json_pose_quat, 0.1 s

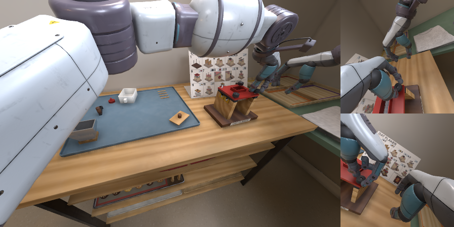R 703 -590 167, 11 5 -99, 99 11 11, 45, tips 22 25 153, 29 90 155, 6 91 154. L 689 -450 171, 0 0 -100, -56 83 0, 0, tips 7 -43 153, 38 -72 156, 9 -56 86. Camera 263 -9 400, 78 -8 -62, -11 -99 0
{"right": {"position": [0.703, -0.590, 0.167], "rotation": [0.024, 0.665, 0.745, 0.053], "gripper": 0.045, "thumb": [0.022, 0.025, 0.153], "index": [0.029, 0.090, 0.155], "middle": [0.006, 0.091, 0.154]}, "left": {"position": [0.689, -0.450, 0.171], "rotation": [0.002, -0.291, 0.957, -0.001], "gripper": 0.000, "thumb": [0.007, -0.043, 0.153], "index": [0.038, -0.072, 0.156], "middle": [0.009, -0.056, 0.086]}}

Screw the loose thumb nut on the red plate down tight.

{"right": {"position": [0.704, -0.590, 0.166], "thumb": [0.022, 0.024, 0.153]}, "left": {"position": [0.690, -0.450, 0.170], "thumb": [0.003, -0.044, 0.153], "index": [0.041, -0.072, 0.154], "middle": [0.009, -0.056, 0.087]}}
